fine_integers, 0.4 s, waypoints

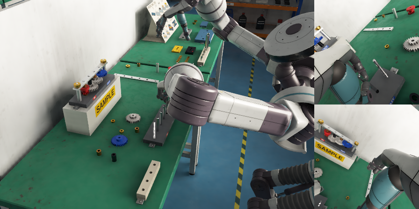R 684 -117 371, 0 0 -100, 100 0 0, 119, tips 21 -13 152, 30 130 154, 6 130 155. L 666 24 77, 9 -5 -99, -89 45 -10, 0, tips 24 -42 133, 28 -67 136, 9 -56 79. Base. Camera 266 1194 877, 30 -78 -55, -93 -36 0
68382,-11734,37092,22208,22214,-8,11900,2128,-1346,15195,2995,12955,15362,573,13023,15452,66614,2418,7726,-16175,26295,-1354,0,2407,-4184,13311,2752,-6683,13555,892,-5592,7882,0,0,0

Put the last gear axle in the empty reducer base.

68336,-11776,37084,22205,22222,-13,11900,2126,-1344,15195,2996,12954,15362,572,13023,15453,66567,2362,7263,-16170,26294,-1372,0,2491,-4742,13108,2846,-6148,13334,894,-5602,7886,12,12,-1
